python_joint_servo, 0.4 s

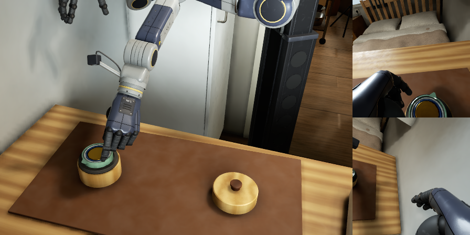R joints 4 77 -37 83 42 -101 24, 556 9 309, 2 7 -100, 90 44 5, 96, tips 15 -12 123, 21 106 124, 4 106 125, -13 107 122, -28 104 102. L joints -39 91 107 94 -84 -30 28, 569 345 105, 40 -8 -91, -19 -98 0, 39, tips 15 -9 124, 15 -83 125, 6 -43 74, -10 -41 65, -22 -39 59. Torso joints 586. Camera 583 1025 676, -22 -78 -59, -96 27 0
right.servo_j([0.075, 1.337, -0.645, 1.449, 0.741, -1.763, 0.419])
right.gripper.move(0.096)
right.move_thumb(0.015, -0.012, 0.123)
right.move_index(0.021, 0.106, 0.124)
right.move_middle(0.004, 0.106, 0.125)
right.move_ring(-0.013, 0.107, 0.122)
right.move_little(-0.028, 0.104, 0.102)
left.servo_j([-0.685, 1.591, 1.869, 1.649, -1.465, -0.526, 0.497])
left.gripper.move(0.039)
left.move_thumb(0.015, -0.009, 0.124)
left.move_index(0.015, -0.083, 0.125)
left.move_middle(0.006, -0.043, 0.074)
left.move_ring(-0.010, -0.041, 0.065)
left.move_little(-0.022, -0.039, 0.059)
torso.move(0.586)

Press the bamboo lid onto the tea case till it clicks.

right.servo_j([0.072, 1.347, -0.642, 1.442, 0.744, -1.767, 0.418])
left.servo_j([-0.691, 1.656, 1.882, 1.902, -1.389, -0.508, 0.416])
left.gripper.move(0.032)
left.move_thumb(0.015, -0.014, 0.124)
left.move_index(0.015, -0.078, 0.125)
left.move_ring(-0.010, -0.040, 0.066)
left.move_little(-0.021, -0.039, 0.058)
torso.move(0.583)
